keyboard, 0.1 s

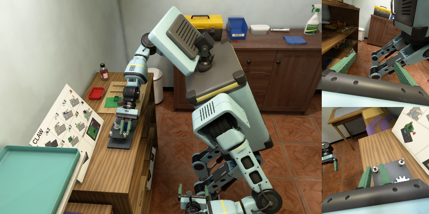R -220 898 903, -17 63 -76, -98 -1 22, 23. L 111 1086 701, 11 27 96, 99 -1 -11, 110. Base. Camera 1839, -3 63 77, 100 4 0

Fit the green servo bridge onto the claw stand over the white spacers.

R> r6 w1
